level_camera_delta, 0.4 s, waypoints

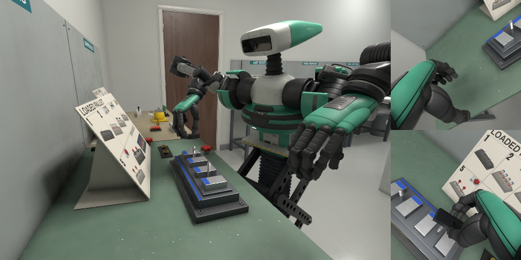R -22 190 648, 13 97 -19, -81 0 -58, 20, tips 15 29 124, 24 64 125, 7 65 125, -10 43 56, -22 42 51. L 224 164 344, 0 100 0, 96 0 28, 72, tips 15 -3 125, 21 -90 125, 4 -91 126, -13 -91 122, -28 -92 108. Base. Camera 335, 0 26 96, 100 0 0

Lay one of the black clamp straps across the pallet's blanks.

R552505378496536498485t503530488i497484495m498484493r500499500l500500500 L500500500500500500499t500500500i500500500m500500500r500500500l500500500 B500500500
